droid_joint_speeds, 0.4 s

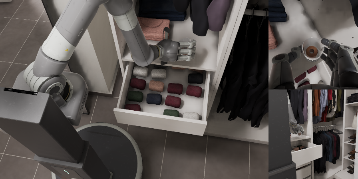R joints 39 43 -15 130 4 -60 93, 458 -473 290, 60 -60 -52, -47 -80 38, 60, tips 0 -44 176, 30 34 178, 0 39 178, -30 38 178. Torso joints 891. Camera -393 -494 1465, 44 16 -88, 19 -98 -8

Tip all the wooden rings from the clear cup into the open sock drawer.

[0.05, 0.17, -0.35, 0.32, -0.06, -0.79, -0.66, 0.71, 0.000, 0.000, 0.000, 0.000, 0.000, 0.000, 0.000, 0.000, 0.000, 0.000, 0.000, 0.000, 0.003]
